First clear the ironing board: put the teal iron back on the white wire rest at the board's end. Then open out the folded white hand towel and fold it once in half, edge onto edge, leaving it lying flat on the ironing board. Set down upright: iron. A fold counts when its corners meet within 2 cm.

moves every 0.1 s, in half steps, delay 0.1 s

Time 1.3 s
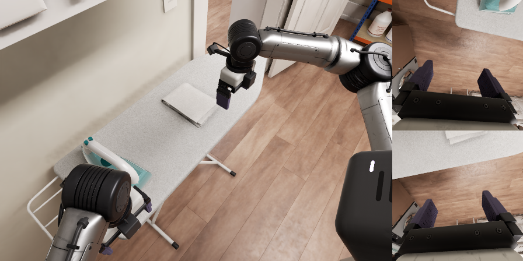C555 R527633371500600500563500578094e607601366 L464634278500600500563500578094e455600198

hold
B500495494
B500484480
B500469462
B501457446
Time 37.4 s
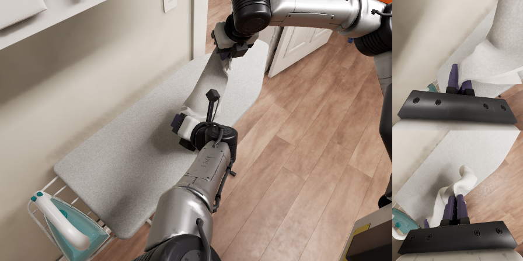C555 R518607385482590541594503535004e607578372 L485635349440542568566575512003e492582247

R489526518503466501500 L450454472476506524500e496484462
R489524518503466503500 L449454471476506524500e498484461
R489524518505466502500 L452454472476506524500e494488463
R489524518504468500500 L452456472476504524500e490496465
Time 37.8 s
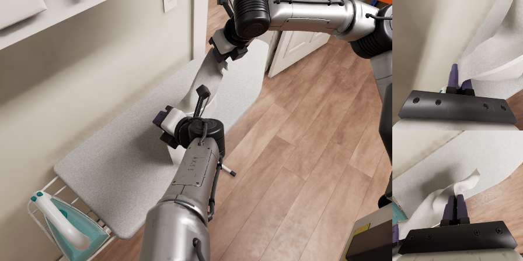C555 R515613390472588538583503556004e609583376 L475626343436543564552585495003e493577239

R488526517504468500500 L450454472476504524500e488500464
R489526518505466502500 L449454471475506522500e496494467
R490522516505468502500 L453456473477506522500e496494471
R494514511503480501500 L470472483485504516500e496498482
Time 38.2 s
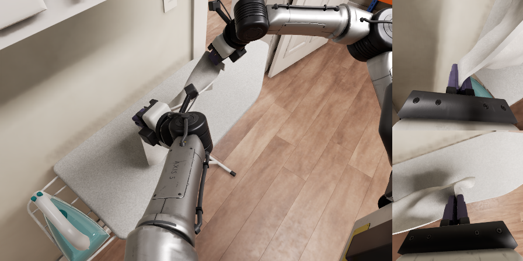C555 R513618393463587533567500574004e611588380 L464616337431542559537590478003e491576232

L489490494e497502495
R498500501 Le500502500
R500500500
hold
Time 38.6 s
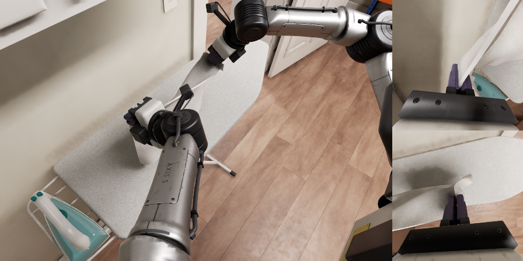C555 R512619394461586532563500578004e611590381 L462614335429542557532591474003e491576229

hold
hold
hold
hold
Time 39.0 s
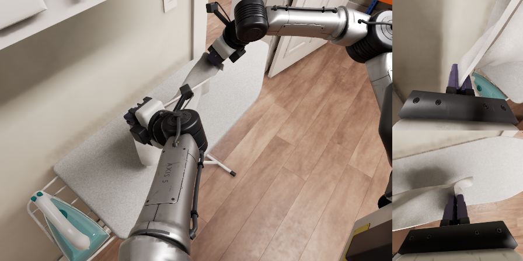C555 R512619394461586532563500578004e611590381 L462614335429542557532591474003e491576229

hold
hold
R474514521503498503500 L472506521
R448530539506498508500 L446512545502500504500
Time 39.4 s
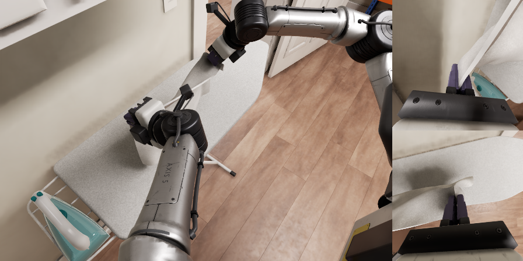C555 R512619394461586532563500578004e611590381 L461614336430542558532591474003e491576229

R433538551509500511500e451526498 L431514556
R434534552510500513500e452524496 L433512555503500505500e483544550
R436536552510500513500 L435514554503500505500e479556549
R436536552510500513500 L435516554503500505500e485556553
